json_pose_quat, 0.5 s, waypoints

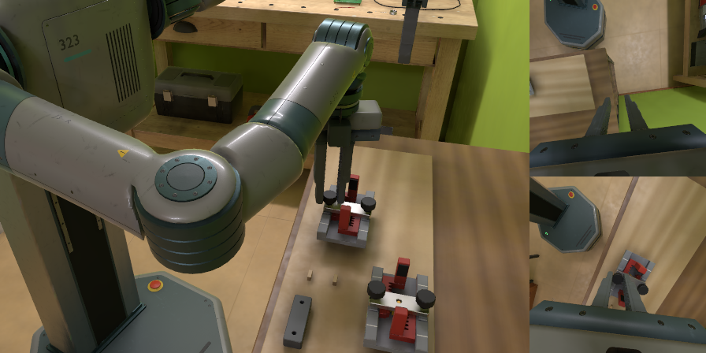R 512 99 84, 1 0 -100, 85 53 0, 24. L 491 500 187, 0 0 -100, -29 96 0, 33. Base. Camera 767 -527 608, -42 69 -59, 85 52 -1
{"right": {"position": [0.512, 0.099, 0.084], "rotation": [0.003, 0.483, 0.876, 0.001], "gripper": 0.024}, "left": {"position": [0.491, 0.500, 0.187], "rotation": [0.002, 0.148, -0.989, 0.002], "gripper": 0.033}, "base": [0.000, 0.000, 0.000]}

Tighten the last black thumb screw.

{"right": {"position": [0.513, 0.099, 0.084], "rotation": [0.001, 0.515, 0.857, -0.001], "gripper": 0.031}, "left": {"position": [0.491, 0.501, 0.187]}}
